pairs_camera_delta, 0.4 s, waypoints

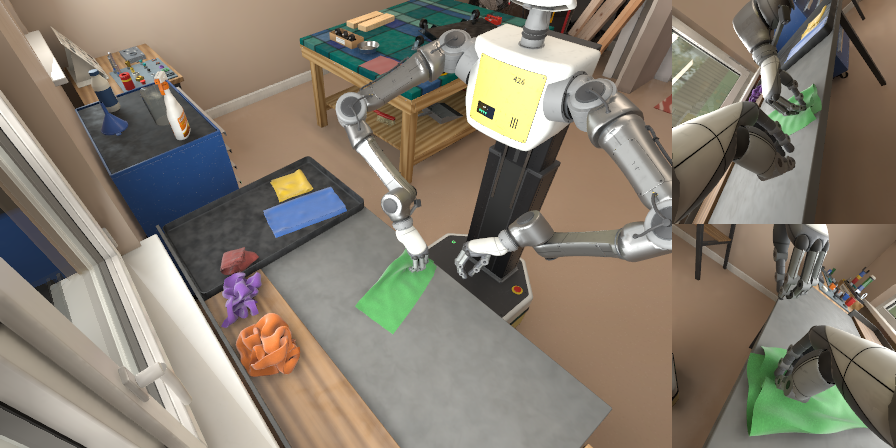R 269 132 1306, 7 70 72, 48 60 -64, 0, tips 18 49 131, 24 59 134, 6 60 134, -11 58 131. L 407 145 1202, -15 83 54, 97 24 -9, 6, tips 17 -39 134, 25 -61 136, 6 -62 135, -11 -62 131. Base. Camera 1061, -7 -69 -72

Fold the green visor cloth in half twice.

R: position x=-1 y=-4 z=-4 rotation rx=-0.5 ry=+0.1 rz=-0.5 thumb thumb_x=+0 thumb_y=+5 thumb_z=-2 index index_x=+0 index_y=-3 index_z=-1 middle middle_x=+0 middle_y=-1 middle_z=+0 ring ring_x=+0 ring_y=-1 ring_z=+0 | L: position x=+0 y=+0 z=+0 grip=+1 thumb thumb_x=+0 thumb_y=+0 thumb_z=+0 index index_x=+0 index_y=-1 index_z=-1 middle middle_x=+0 middle_y=+0 middle_z=+0 ring ring_x=+0 ring_y=+0 ring_z=+0 | base forward=+0 left=+0 turn_left=+0.0
